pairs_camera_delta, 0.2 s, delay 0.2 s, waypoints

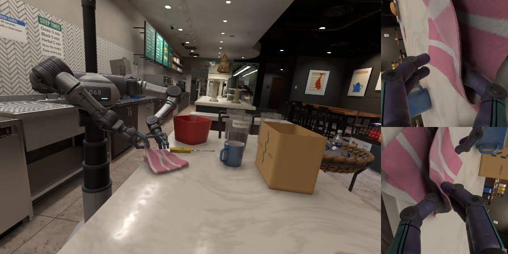R -172 74 687, 80 57 18, 59 -79 -15, 0, tips 0 -5 97, 8 2 98, -8 3 98. L -109 98 744, 42 66 -63, -31 75 58, 28, tips 0 20 96, 8 -20 97, -8 -20 97. Camera 1176, 8 -97 -22

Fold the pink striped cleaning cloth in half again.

R: position x=+0 y=+1 z=+0 rotation rx=+0.0 ry=-0.1 rz=+0.2 thumb thumb_x=+0 thumb_y=+19 thumb_z=-12 index index_x=+0 index_y=-16 index_z=-9 middle middle_x=+0 middle_y=-17 middle_z=-9 | L: position x=+0 y=+2 z=+1 grip=-4 thumb thumb_x=+0 thumb_y=-4 thumb_z=-1 index index_x=+0 index_y=+3 index_z=+0 middle middle_x=+0 middle_y=+3 middle_z=-1
